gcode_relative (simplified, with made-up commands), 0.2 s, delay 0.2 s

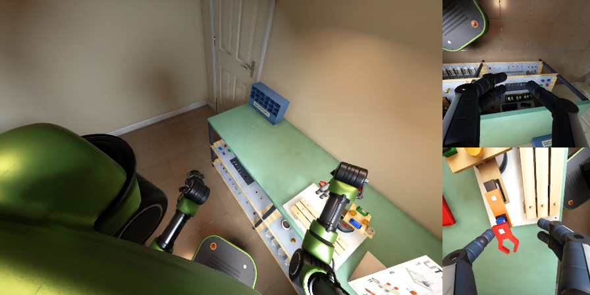R 567 -285 975, 0 0 -100, -82 57 0, 71, tips 0 -45 145, 12 43 147, -12 43 146. L 332 280 921, 25 6 -97, 55 81 19, 32, tips 0 26 145, 12 -24 146, -12 -24 146. Base. Camera 98 35 1655, 54 28 -79, 46 -89 0

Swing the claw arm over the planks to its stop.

T1 G91 G1 X-23.3 Y5.8 Z-0.6 A0.2 B0.4 C-2.2 S69.6
T2 G91 G1 X0.4 Y0.1 Z-0.2
